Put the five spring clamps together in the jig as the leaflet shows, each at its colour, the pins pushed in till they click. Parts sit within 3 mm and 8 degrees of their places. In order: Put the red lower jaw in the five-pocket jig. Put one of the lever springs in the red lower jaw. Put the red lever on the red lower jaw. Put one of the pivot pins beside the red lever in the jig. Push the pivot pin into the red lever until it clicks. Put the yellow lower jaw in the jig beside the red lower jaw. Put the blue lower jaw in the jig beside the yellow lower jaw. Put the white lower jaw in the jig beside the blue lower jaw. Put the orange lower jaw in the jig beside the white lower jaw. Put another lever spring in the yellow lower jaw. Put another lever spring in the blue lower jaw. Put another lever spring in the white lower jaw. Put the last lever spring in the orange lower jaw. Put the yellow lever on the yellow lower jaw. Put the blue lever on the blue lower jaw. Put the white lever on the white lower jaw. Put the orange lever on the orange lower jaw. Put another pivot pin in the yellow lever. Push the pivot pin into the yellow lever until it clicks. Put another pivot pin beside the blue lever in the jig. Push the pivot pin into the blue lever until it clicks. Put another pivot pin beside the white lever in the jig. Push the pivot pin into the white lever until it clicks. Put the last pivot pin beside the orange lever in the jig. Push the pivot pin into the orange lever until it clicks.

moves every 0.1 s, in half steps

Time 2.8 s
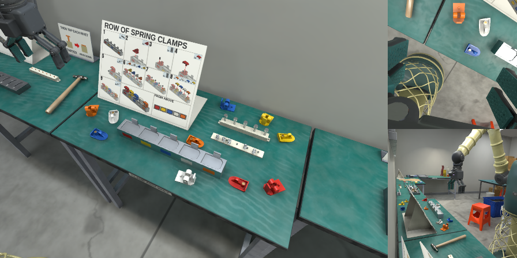C551 R396590383500600500597500475112e385453294

hold
R500504500
R500514500e500514500
R500526500e500528498
R500538500e500538500
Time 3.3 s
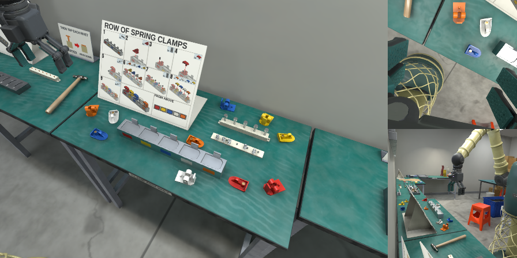C551 R397595383500600500597500475112e385456294

R500548500e501542504
R498548500e501544504
R498544500e500542502
R500540500e500540500
R500540500e500540500
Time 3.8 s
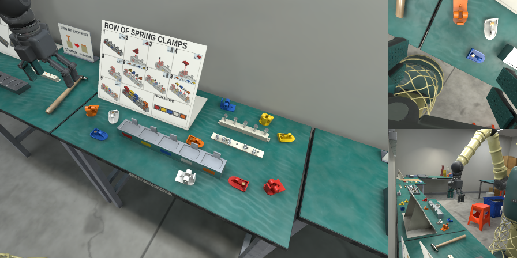C551 R397608383500600500597500475112e385468295

R500538500e500540500
R500538500e498538498
R498536500e498540498
R498540500e500542500
R500542500e500542500
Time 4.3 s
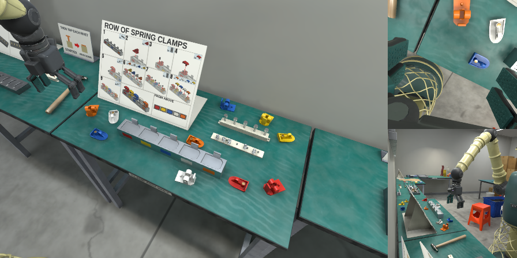C551 R396619383500600500597500475112e385479295

R500542500e500542500
R500534500e501540496
R500522500e499532492
R498510500e499516494
R498502500
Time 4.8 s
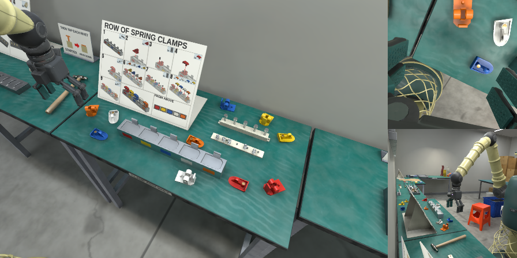C551 R396625383500600500597500475112e385488294

hold
hold
hold
hold
B505500493
B514500480
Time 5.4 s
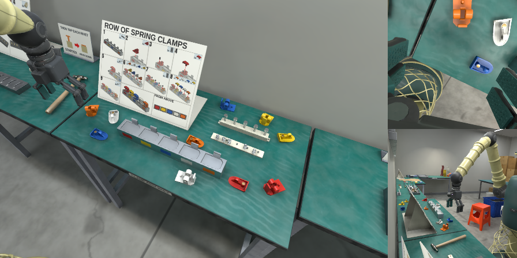C551 R398625383500600500597500474112e385488294

R504502501 B524499466
B533499453
B540498443
R502502500 B545497434
B549497430
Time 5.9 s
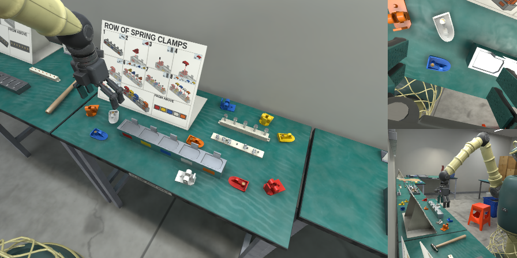C551 R432625381500600500590500456112e402488295

B550497431
B548497432
B544497438
R498498498 B538498447
B530499459
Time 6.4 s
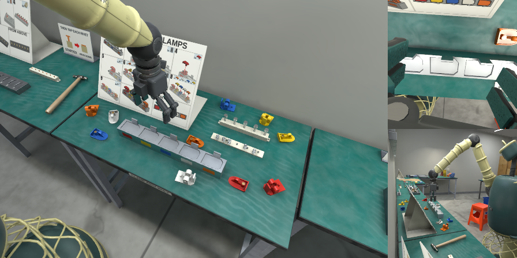C551 R474626368500600500577500436112e425488293

R496498501 B520499473
B509499487
R496496501
hold
hold
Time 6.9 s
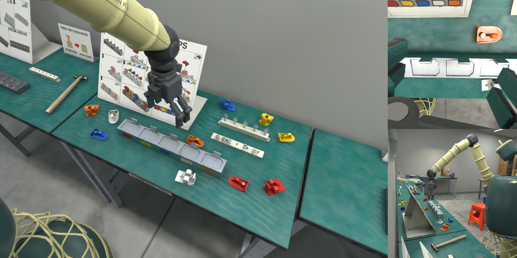C551 R481625365500600500573500432112e429488292

R500502500
hold
hold
hold
hold
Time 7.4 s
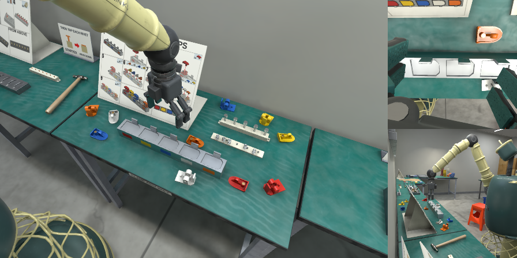C551 R481625365500600500573500432112e429488292

R507494495500502500484 B500500500
R521488485500504500468
R550492463500510500500
R580500444500514500463
R596510432500518500500
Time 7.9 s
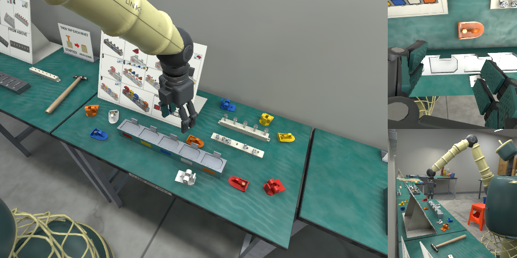C551 R492624358500600500568500427067e433488288

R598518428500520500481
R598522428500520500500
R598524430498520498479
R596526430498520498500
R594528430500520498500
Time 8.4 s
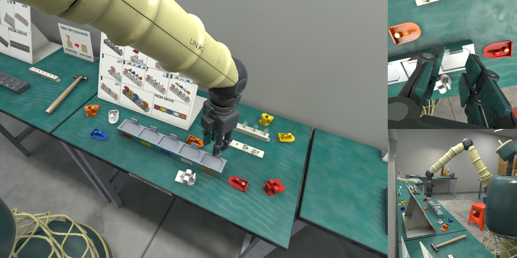C551 R519630338499600500553500415031e448494281

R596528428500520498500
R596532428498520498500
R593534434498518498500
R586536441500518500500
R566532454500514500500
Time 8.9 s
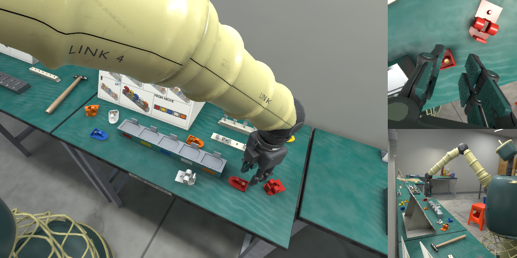C551 R545639319499600500537501407031e464504276

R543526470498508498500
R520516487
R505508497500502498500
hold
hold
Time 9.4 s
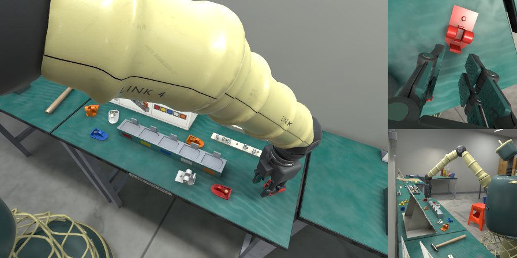C551 R551644314499600500533500406031e469508275

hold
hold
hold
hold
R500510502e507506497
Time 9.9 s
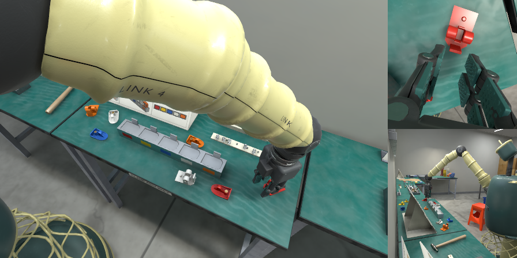C551 R551644315500600500533500406031e469508275

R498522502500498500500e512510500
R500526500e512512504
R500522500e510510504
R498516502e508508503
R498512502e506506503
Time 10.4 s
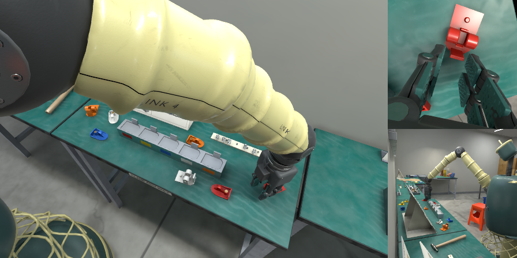C551 R551650315500600500534500406031e471511276

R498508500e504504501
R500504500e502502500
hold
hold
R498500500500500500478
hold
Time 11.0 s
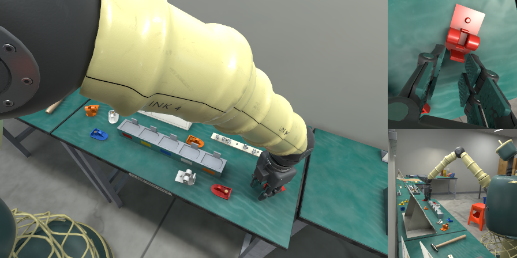C551 R551651315500600500534500406025e472512276

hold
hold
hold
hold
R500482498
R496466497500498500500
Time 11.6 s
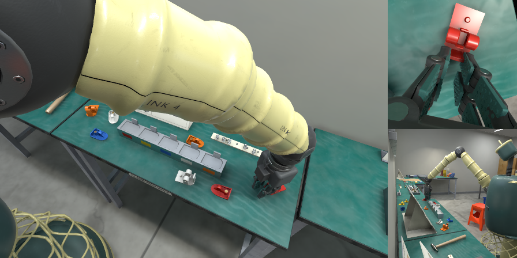C551 R551649315500600500534500406017e472511275

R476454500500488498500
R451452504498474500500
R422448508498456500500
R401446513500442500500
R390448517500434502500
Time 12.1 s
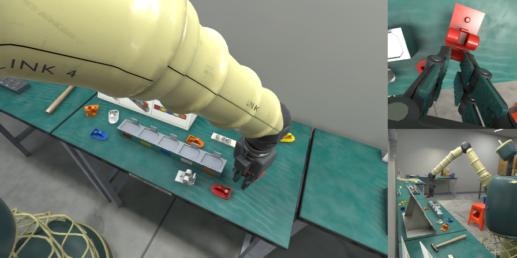C551 R532635317501600500567499426017e460499267

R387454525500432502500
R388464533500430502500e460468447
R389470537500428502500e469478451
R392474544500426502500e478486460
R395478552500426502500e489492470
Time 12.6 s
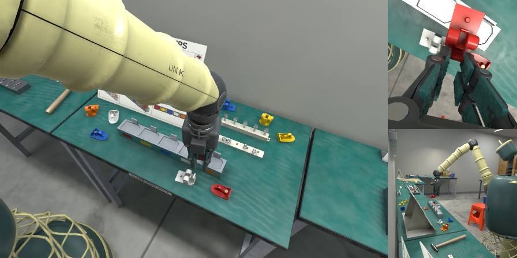C551 R502626327501600500599499485017e448490255

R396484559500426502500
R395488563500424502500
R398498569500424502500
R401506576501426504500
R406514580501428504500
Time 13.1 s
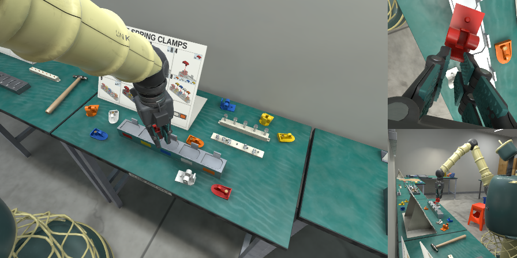C551 R474625345501600499585500553017e448490256

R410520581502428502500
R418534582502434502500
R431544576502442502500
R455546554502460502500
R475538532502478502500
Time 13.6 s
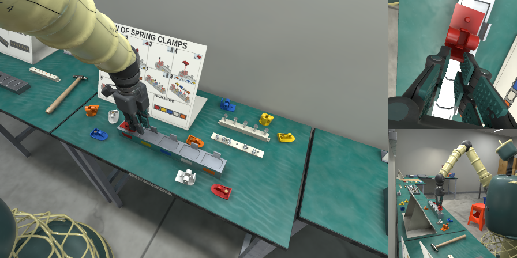C551 R457635363500600499548501588017e454496273

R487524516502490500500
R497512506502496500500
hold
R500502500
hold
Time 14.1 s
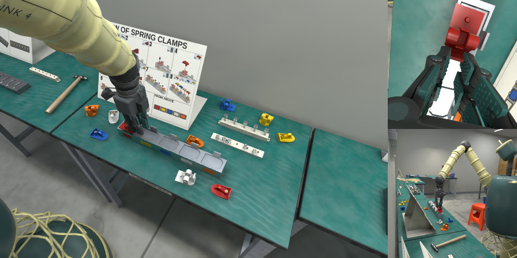C551 R456638364500600500545500589017e456498276

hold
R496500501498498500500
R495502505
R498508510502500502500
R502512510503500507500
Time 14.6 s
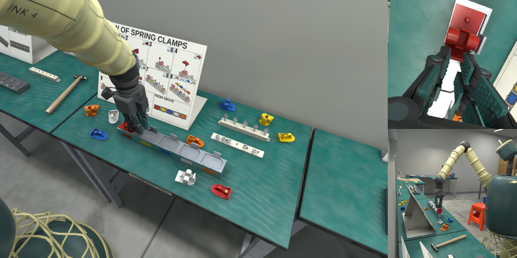C551 R455639366499600500545501589017e456499278

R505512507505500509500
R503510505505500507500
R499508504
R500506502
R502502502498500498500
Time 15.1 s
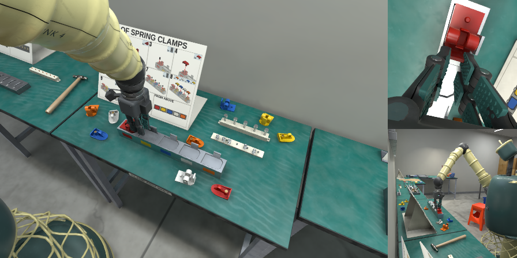C551 R456641366495600502544500590017e461502277

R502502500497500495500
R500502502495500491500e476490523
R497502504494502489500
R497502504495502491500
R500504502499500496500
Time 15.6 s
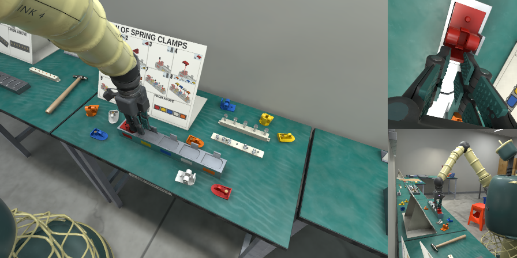C551 R456641367501600499544501590017e456500281

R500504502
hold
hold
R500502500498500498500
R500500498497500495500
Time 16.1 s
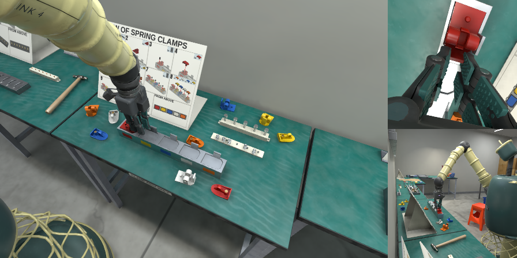C551 R456641367502600498544501590017e456500281

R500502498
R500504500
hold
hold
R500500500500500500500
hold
